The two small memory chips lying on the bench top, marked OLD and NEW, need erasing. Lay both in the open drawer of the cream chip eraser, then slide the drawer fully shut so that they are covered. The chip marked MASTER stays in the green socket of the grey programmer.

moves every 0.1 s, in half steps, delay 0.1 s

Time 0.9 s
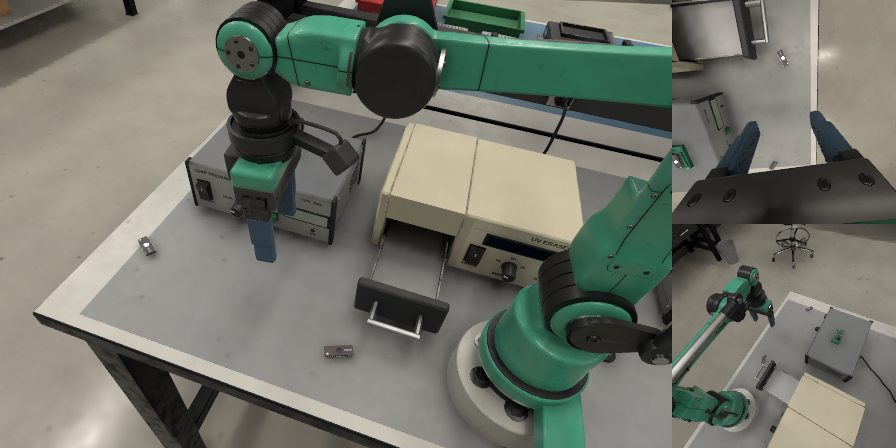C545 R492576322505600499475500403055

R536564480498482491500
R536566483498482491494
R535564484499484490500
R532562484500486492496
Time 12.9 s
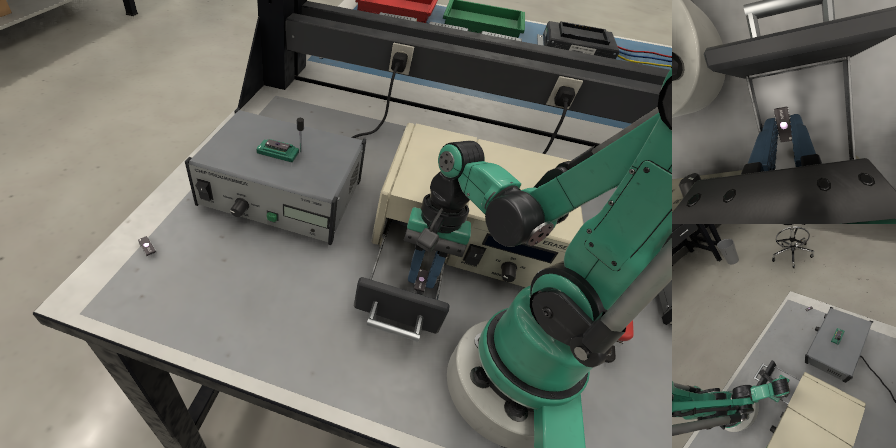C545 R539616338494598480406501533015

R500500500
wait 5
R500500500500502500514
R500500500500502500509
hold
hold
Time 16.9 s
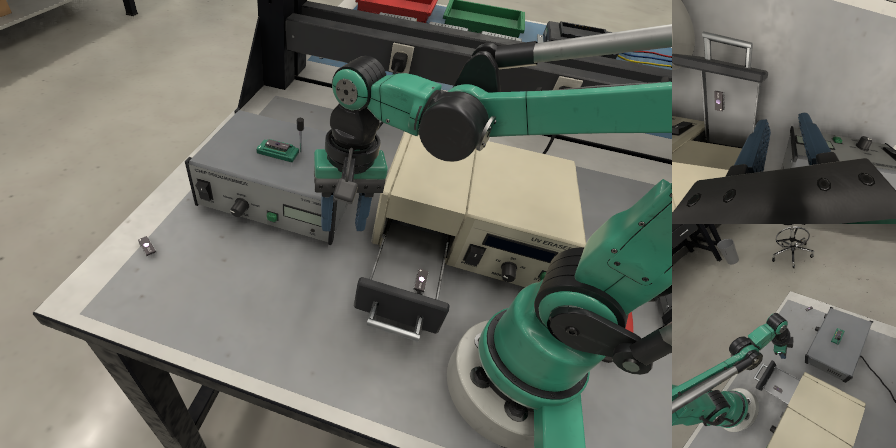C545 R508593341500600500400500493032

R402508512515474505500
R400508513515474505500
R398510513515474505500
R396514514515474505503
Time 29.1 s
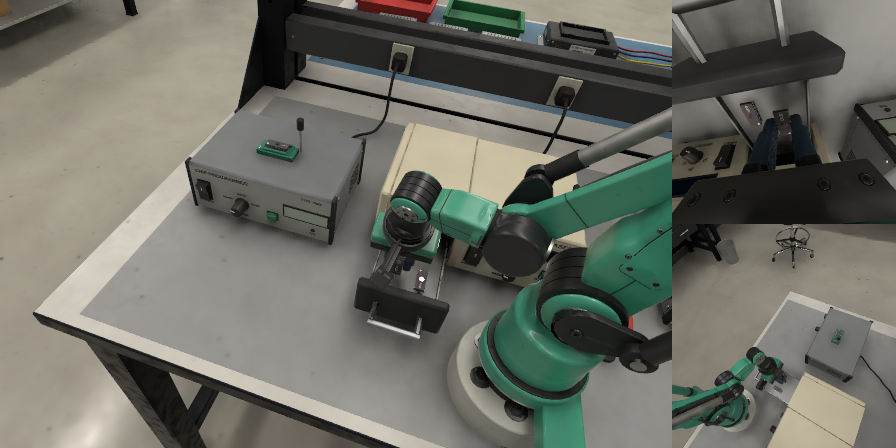C545 R530611342511594532406500534015

R500510500
R501510499
R501512499
R500512500
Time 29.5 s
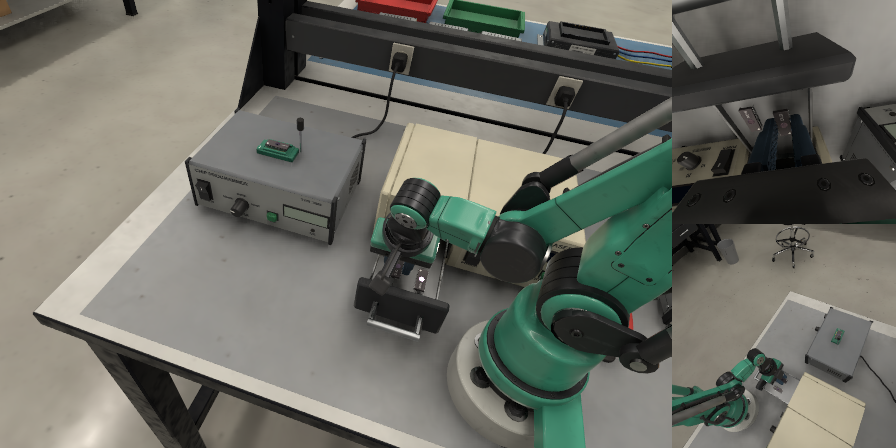C545 R531613342511594532406500534015

R500510500
R500510500
R500510500
R499508499
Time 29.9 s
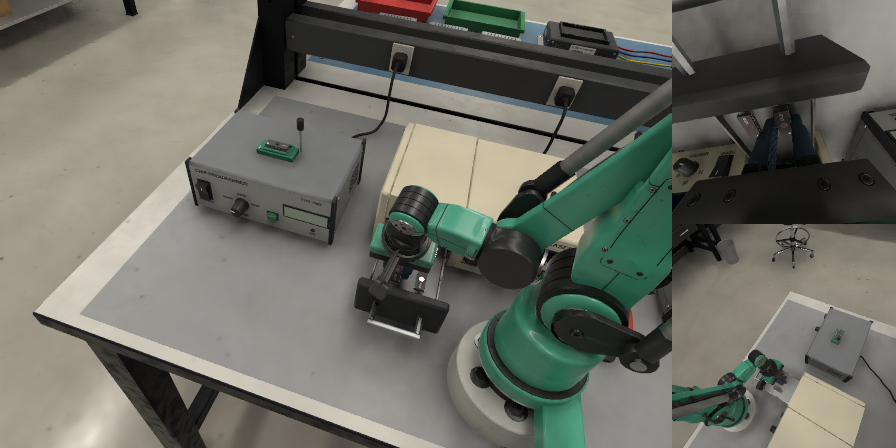C545 R531615342511594532406500534015

R499504499
R500500500
hold
hold
hold
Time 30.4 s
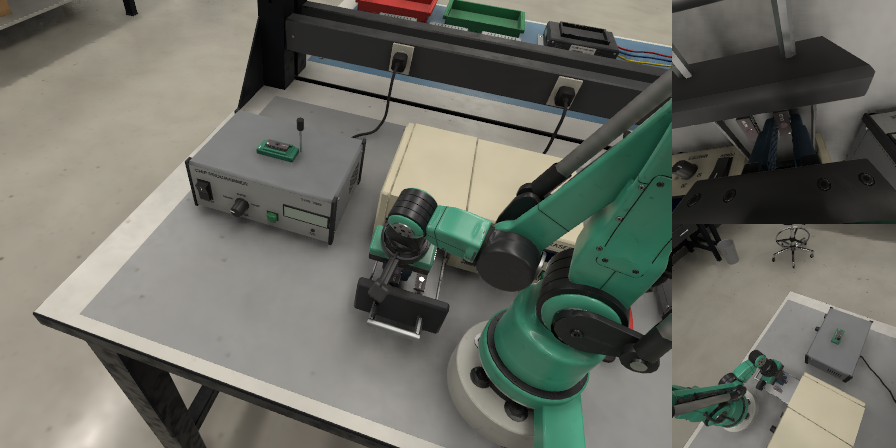C545 R531616342512594532406500534015

hold
hold
R500500500500500500515
R500500500500500500509
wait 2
R500500500500500500496
hold
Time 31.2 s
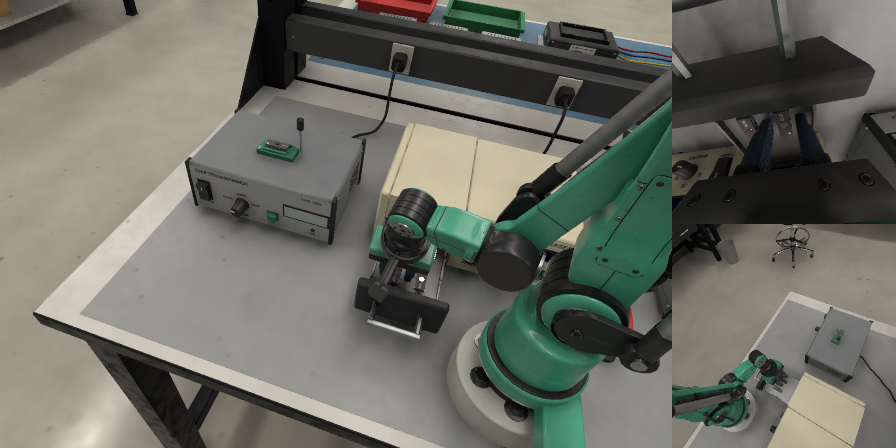C545 R531616342512594532406500534024

hold
hold
hold
hold
R500496500
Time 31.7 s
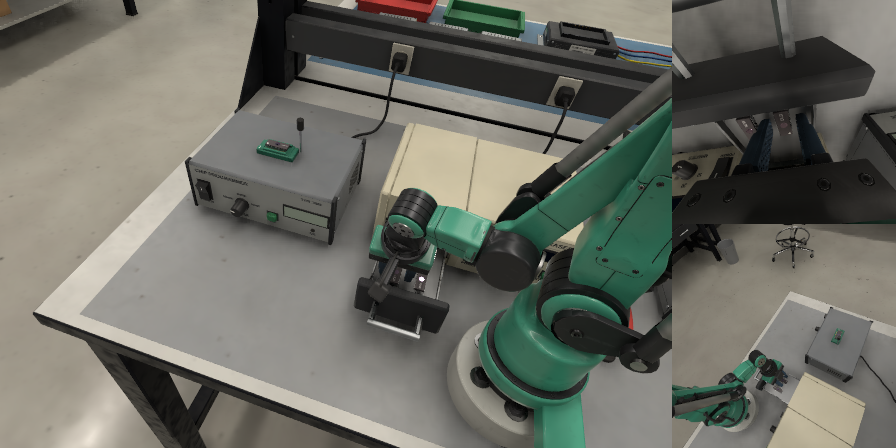C545 R531616342512594532406500534026

R500488497
R500480497497502500497
R499474496496502501500
R497468494494500500500
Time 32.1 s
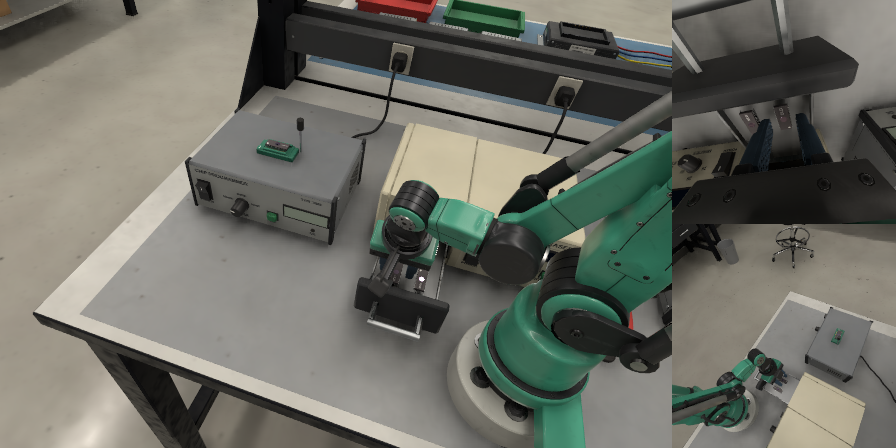C545 R531613341512594531406500535024

R496462493494500500500
R496462490493500501500
R496464484490500501500
R497466479489500500500
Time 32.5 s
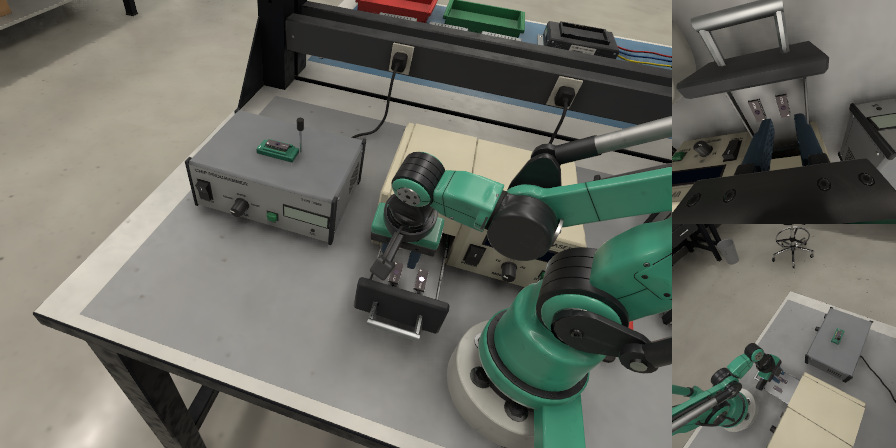C545 R530605339511596526406502535023

R494470476487500498496
R491476470487500498500
R492482464486500497500
R489488461486500497500
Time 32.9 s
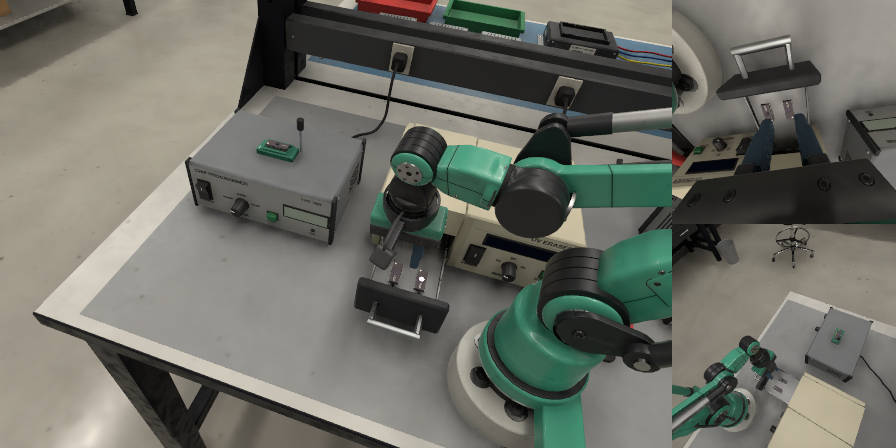C545 R528599333513598517406506534023

R489492459485502498500
R489496456486502499496
R489502453486502499500
R489506456487502498496
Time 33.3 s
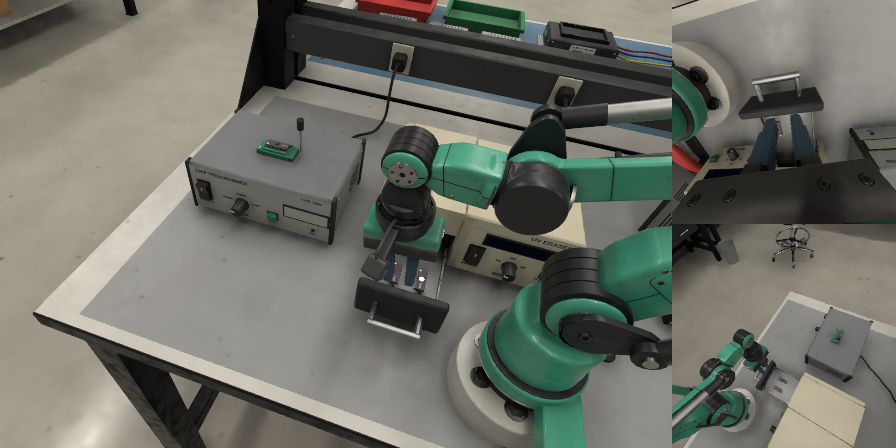C545 R526598324514599507407511534015

R489510459489502500500
R492514461490500501497
R493520466491500502500
R494528473493500501497
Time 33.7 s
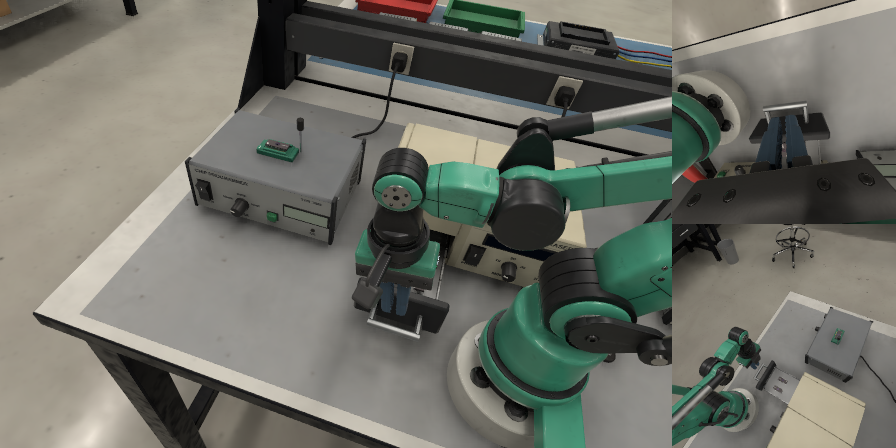C545 R524600315515599499407514534005

R497534479
R496538484497502500500
R498540489
R500542494499500501500
